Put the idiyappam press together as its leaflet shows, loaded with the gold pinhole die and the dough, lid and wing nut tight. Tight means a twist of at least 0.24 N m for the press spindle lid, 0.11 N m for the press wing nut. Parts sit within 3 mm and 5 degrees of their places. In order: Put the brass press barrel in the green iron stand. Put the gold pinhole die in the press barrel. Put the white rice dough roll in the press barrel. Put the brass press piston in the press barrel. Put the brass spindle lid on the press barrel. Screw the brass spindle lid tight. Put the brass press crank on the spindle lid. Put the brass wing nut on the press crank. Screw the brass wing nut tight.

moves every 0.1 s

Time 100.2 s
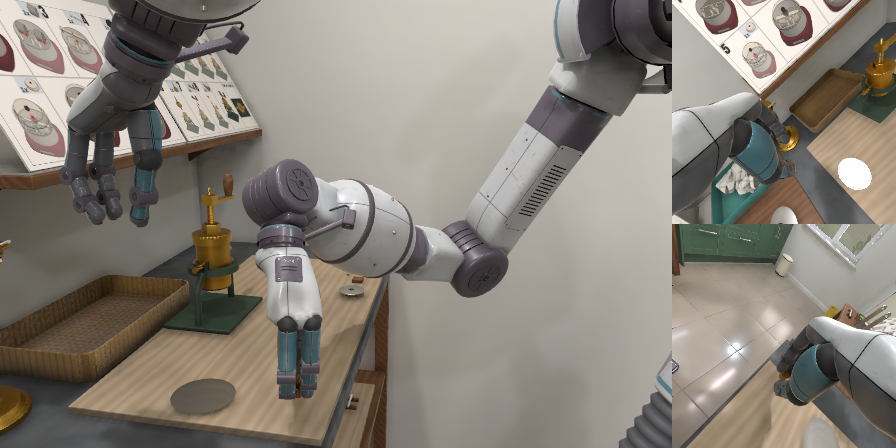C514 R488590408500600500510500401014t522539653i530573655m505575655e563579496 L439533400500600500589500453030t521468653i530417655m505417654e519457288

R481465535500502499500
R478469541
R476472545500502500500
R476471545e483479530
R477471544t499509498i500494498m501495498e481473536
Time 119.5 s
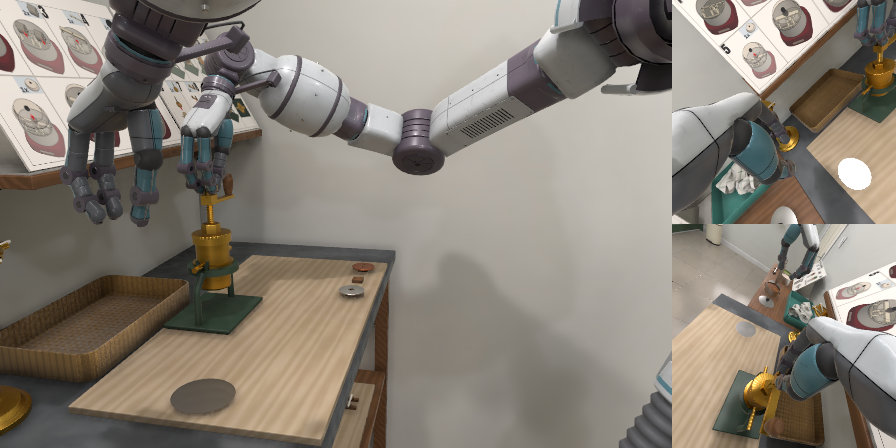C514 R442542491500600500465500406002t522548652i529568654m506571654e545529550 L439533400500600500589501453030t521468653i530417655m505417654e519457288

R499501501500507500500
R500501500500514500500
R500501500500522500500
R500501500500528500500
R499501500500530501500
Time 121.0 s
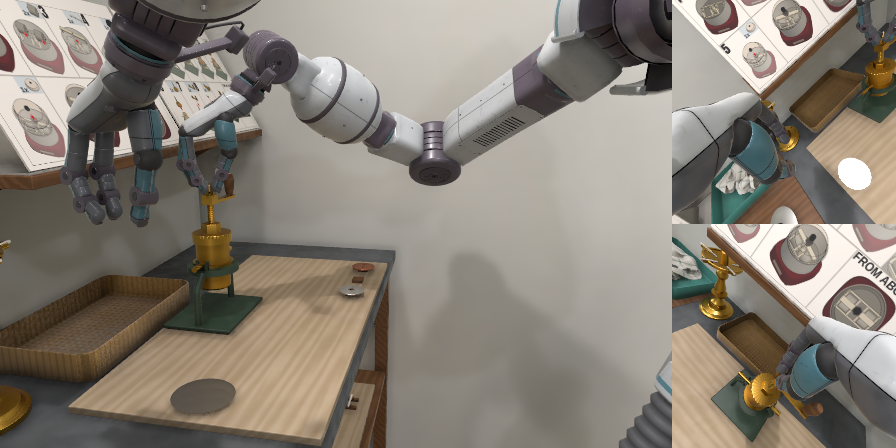C514 R442542490500600499400500495002t522548652i529568654m506572655e554536552 L439533400500600500589500453030t521468653i530417655m505417654e519457288

R499501500501519500500
R499501500501519500500t500522491m501489495
R500501500501519500500
R500502500501519500500
R499502500501519500500
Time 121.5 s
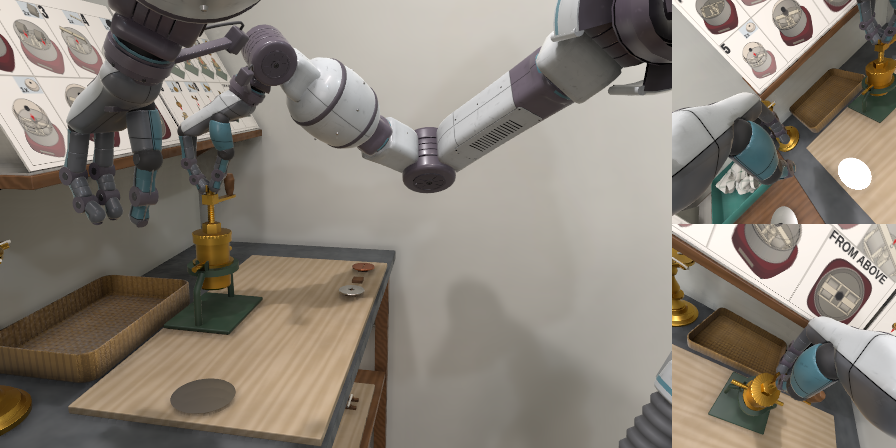C514 R442542490500600500404500529002t522548652i529568654m506572655e549539546 L439533400500600500589500453030t521468653i530417655m505417654e519457288

R499502500500519500500
R500502500501520500500
R500502500501520499500
R500502500501519499500
R499502500501519499500e486501486
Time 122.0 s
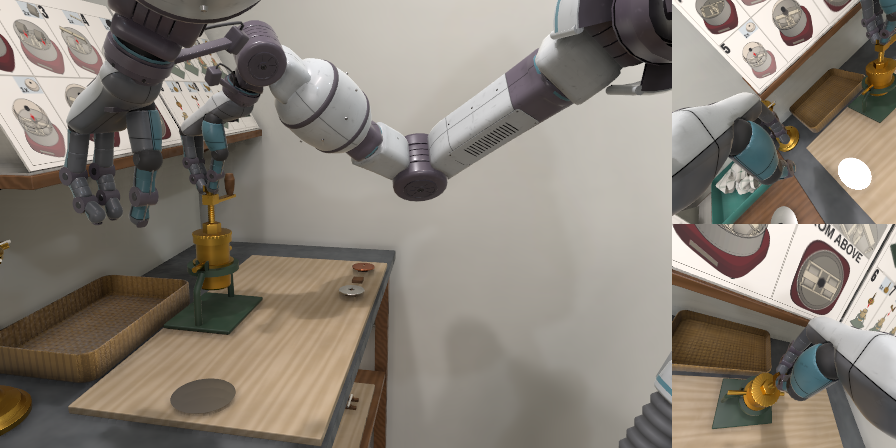C514 R441542490500600499420500560002t522548652i529568654m506572655e543542538 L439533400500600500589500453030t521468653i530417655m505417654e519457288

R499502500501519500500e486497489
R499501499500518500500e485472510
R500501499500517499500e484444530
R500501502501517499500e483429535
R501502501500517499500m501487494e483430526
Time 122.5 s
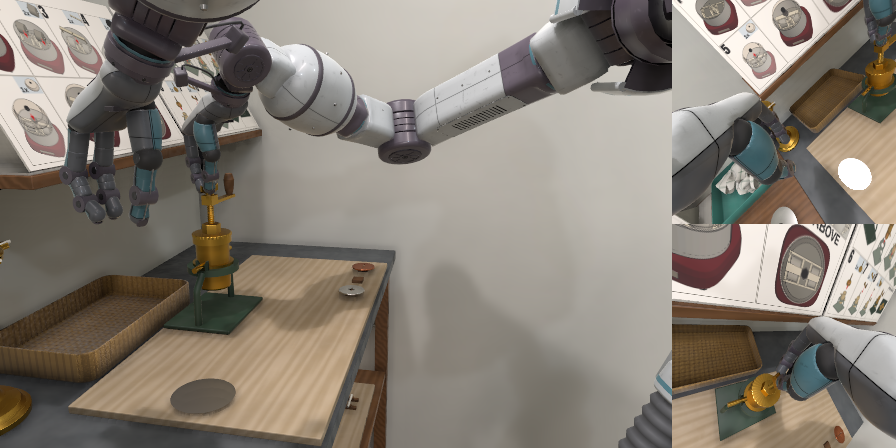C514 R441542490499600501443499582001t521548652i529568654m506572655e535523544 L439533400500600500589500453030t521468653i530417655m505417654e519457288

R501502501499518499500e483435517
R501502501499519499500e483440509
R500502501499520499500e482446502
R500502501500520499500e483451497
R501502501500519499500e484457493
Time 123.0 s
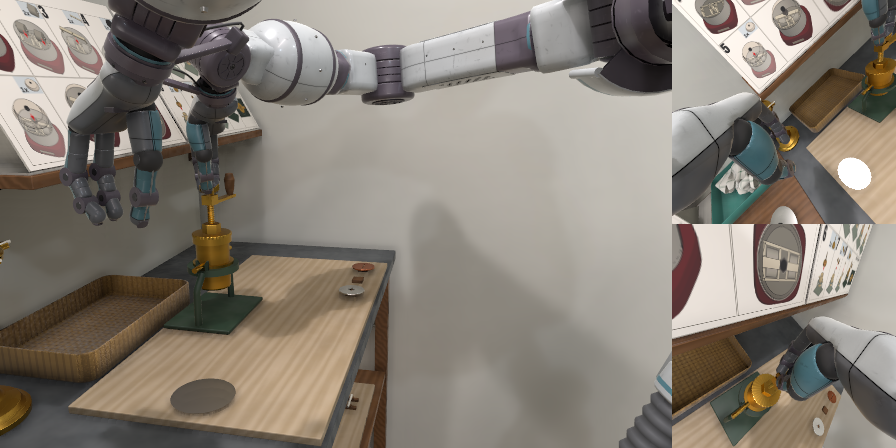C514 R440541490499600500475499597001t521549652i529568654m506572655e526494548 L439533400500600500589500453030t521468653i530417655m505417654e519457288

R501502501500519499500e485462490
R501502501500515499500e489473491
R501502500500508499500
R501503500
Rt504518493m500491496
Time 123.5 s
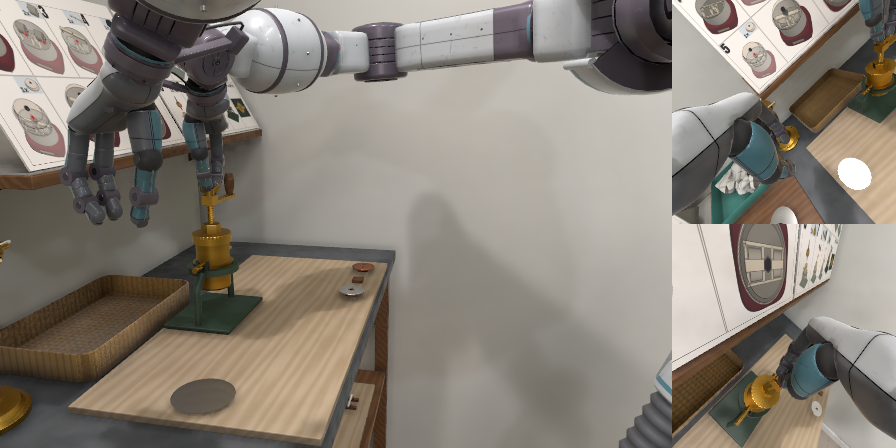C514 R440541491499600500492500600000t520553650i528564652m506571655e522482545 L439533400500600500589500453030t521468653i530417655m505417654e519457288

hold
R500500500500500500500
hold
hold
hold
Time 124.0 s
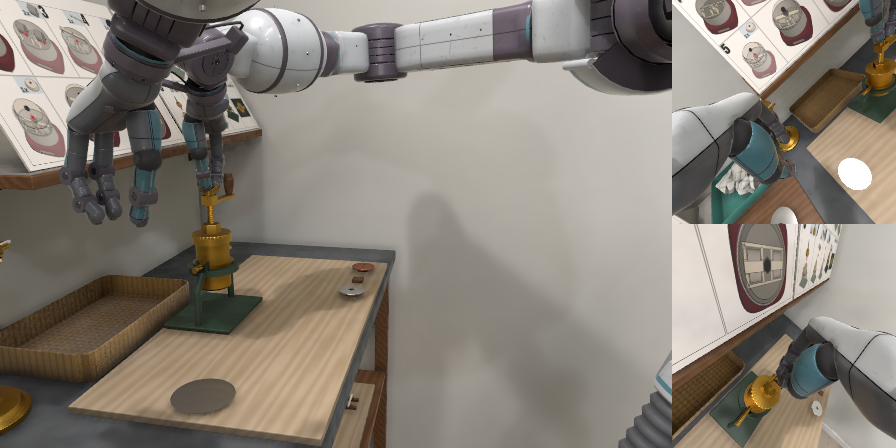C514 R440541491498600500493500600000t520553651i528563652m506571655e522482545 L439533400500600500589500453030t521468653i530417655m505417654e519457288

R500500500500500500500
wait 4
Rt504515493i501492497m500494496
Rt502497500i501507501m500505499
Rt501476503i501524503m500513500
Rt501470503i500530502m500520500
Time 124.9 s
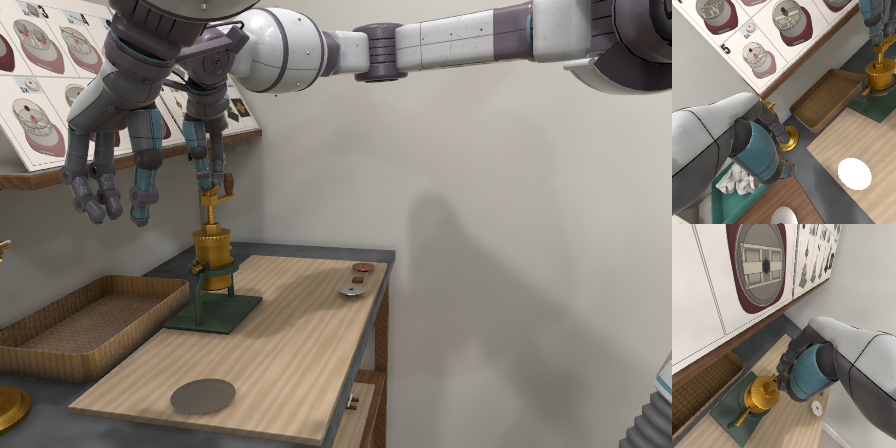C514 R440541491498600500493500600017t521541652i530577654m506579654e522482545 L439533400500600500589501453030t521468653i530417655m505417654e519457288

Rt500469502m500518500
Rt500486500i500510500m500510500
R500500500t500497499
Rt500502500
hold
hold
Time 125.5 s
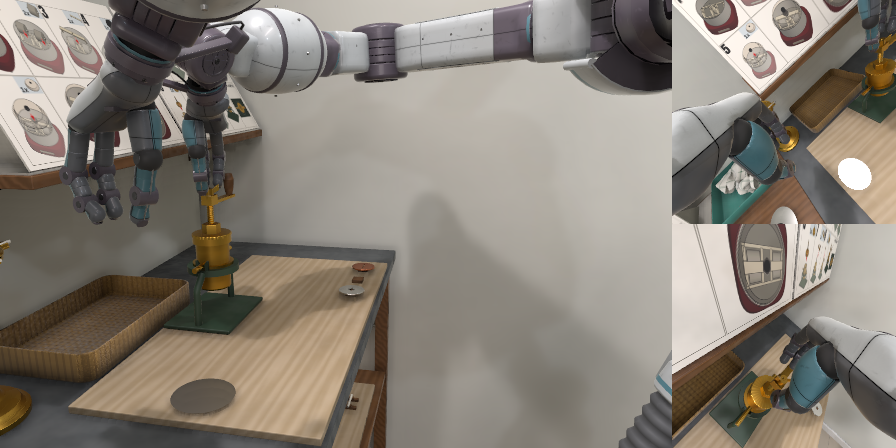C514 R440541491498600500493500600050t521522653i530593654m506593654e522482545 L439533400500600500589500453030t521468653i530417655m505417654e519457288

R501502499500495499500e501495502
R502504498500487498500e504487506
R502504498500479499500e510483512
R502501498500470500500e518486519
R502500499500463500500
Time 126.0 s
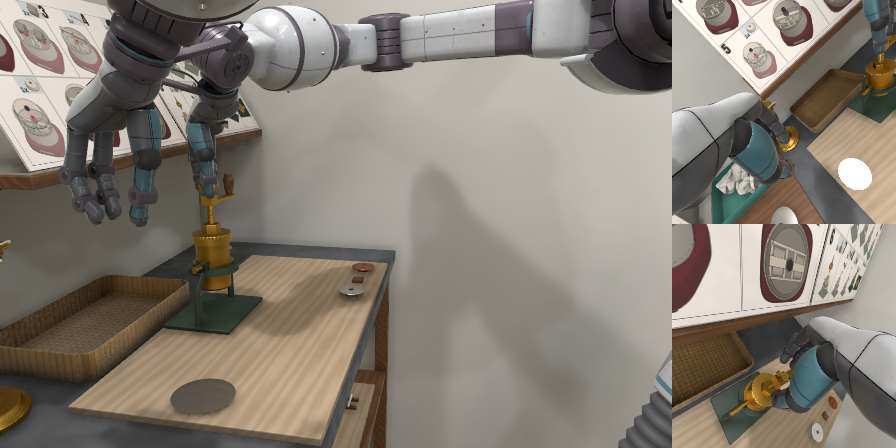C514 R441542490500600501459500591050t521523653i530593654m506593654e525477550 L439533400500600500589501453030t521468653i530417655m505417654e519457288

R503500500499457500500
R502500501499454500500
R502499501499453501500
R502499501498453501500
R502499501498453501500
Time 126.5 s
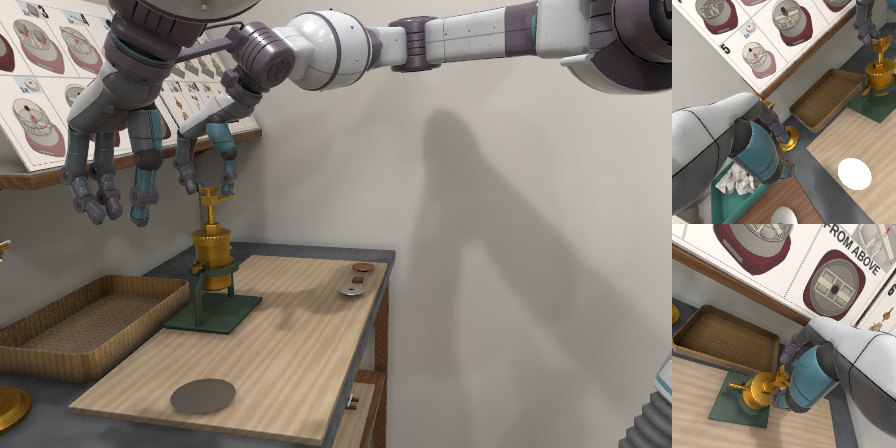C514 R442542490501600501405501532050t521523653i530593654m506593654e543476565 L439533400500600500589501453030t521468653i530417655m505417654e519457288

R501499502498455501500e534498522
R501500502498458501500
R500500502498461500500
R500500502498463500500
R500499502498465500500
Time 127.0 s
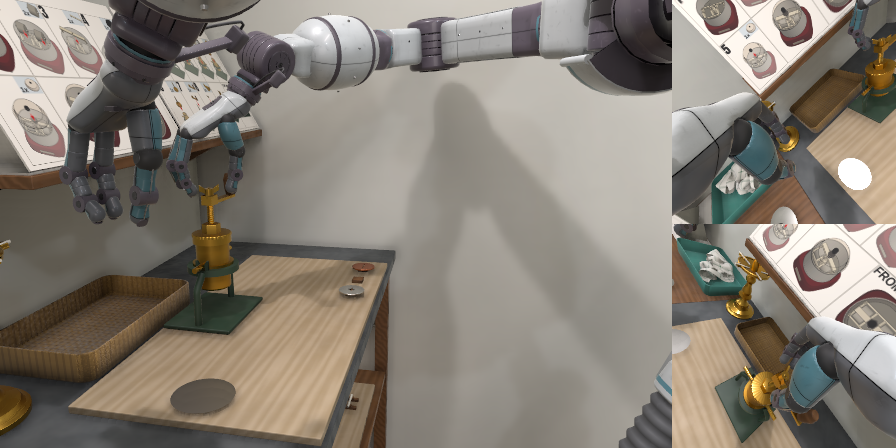C514 R442542490501600501408501461050t521523653i530593654m506593654e554476572 L439533400500600500589501453030t521468653i530417655m505417654e519457288

R500499502498467500500e502500501
R499499501498467500500
R498500501499467500500
R499500501499465500500e487519492
R499500501499462499500e481531487
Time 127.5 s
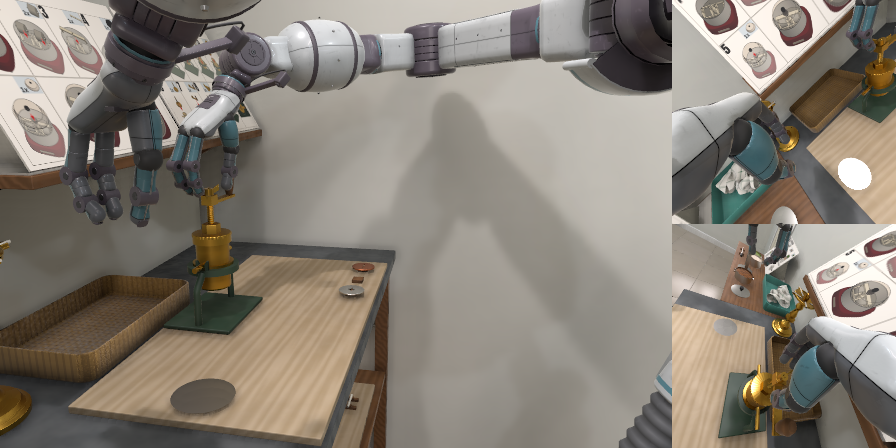C514 R442542491499600501447500415050t521523653i530593654m506593654e552479571 L439533400500600500589501453030t521468653i530417655m505417654e519457288

R499501502499460499500
R499501501499458499500
R498500501500460499500
R499500500500467498500
R499499500501476498500
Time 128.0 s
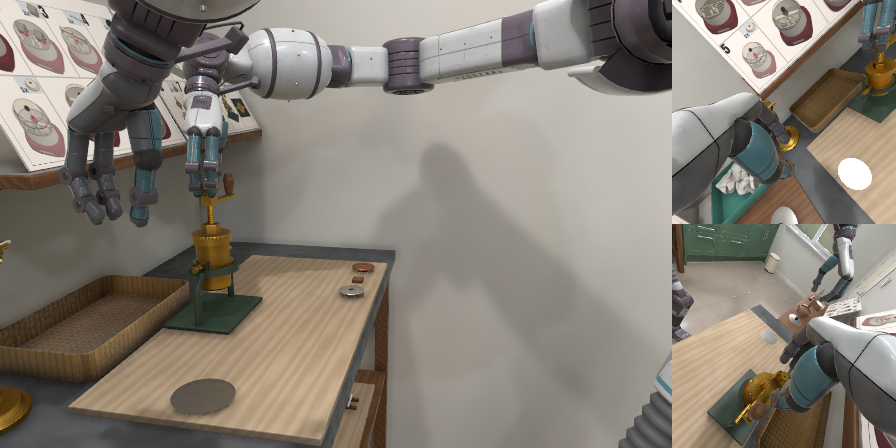C514 R442542492500600499510499400050t521523653i530593654m506593654e539488561 L439533400500600500589500453030t521468653i530417655m505417654e519457288

R500500500501487499500
R500500500
hold
hold
Rt500503500i500498500m500498500
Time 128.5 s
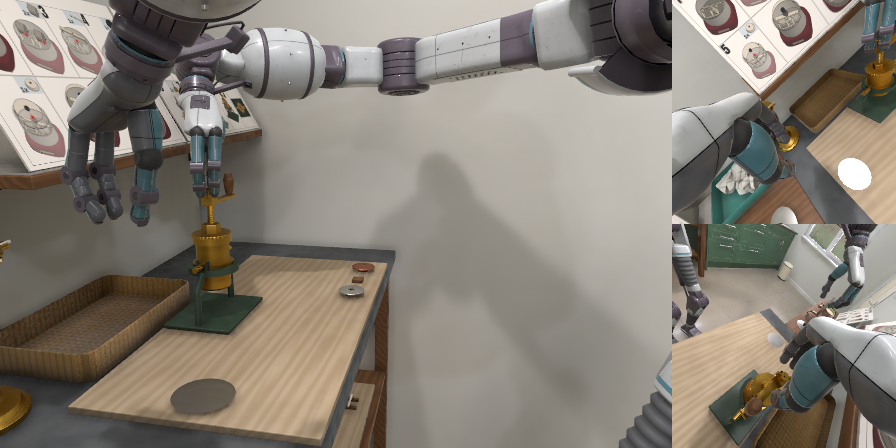C514 R442542492500600500517500401050t521523653i530593654m506593654e536489558 L439533400500600500589500453030t521468653i530417655m505417654e519457288

Rt500505500i500496500m500495500
Rt500505500i500496500
Rt500505500i500496500m500495500
Rt500504500i500496500m500495500
Rt500504500i500496500m500495500
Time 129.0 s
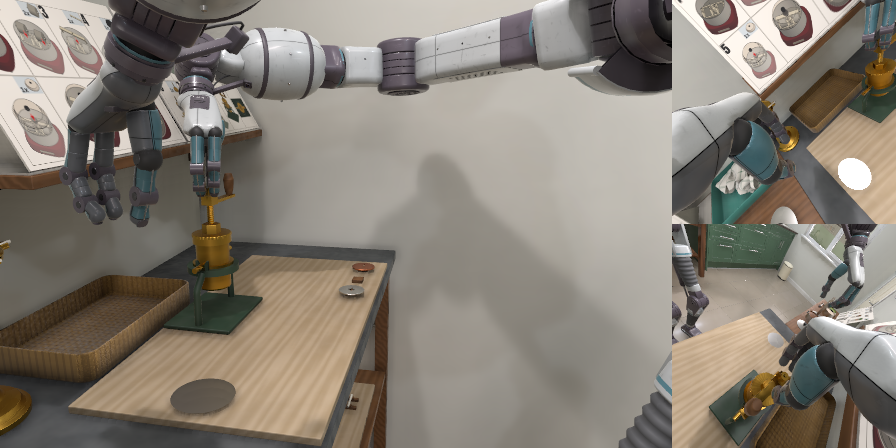C514 R442542492500600500517500401036t521530653i530587654m506585654e535489558 L439533400500600500589500453030t521468653i530417655m505417654e519457288

Rt500504500i500496500m500495500
Rt500504500i500496500m500495500
Rt500505500i500496500m500495500
Rt500505500i500496500m500495500
Rt500505500i500496500m500495500
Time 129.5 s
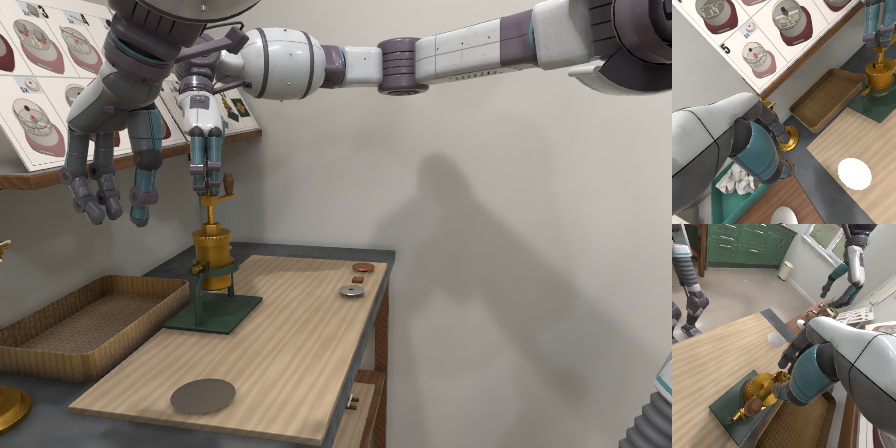C514 R442542492500600500517500401022t522536653i530581654m506578654e535489558 L439533400500600500589500453030t521468653i530417655m505417654e519457288

Rt500505500i500496500m500495500
Rt500505500i500496500m500495500
Rt500505500i500496500m500499500
Rt500505500i500495500m500501500
Rt499505500i500495500
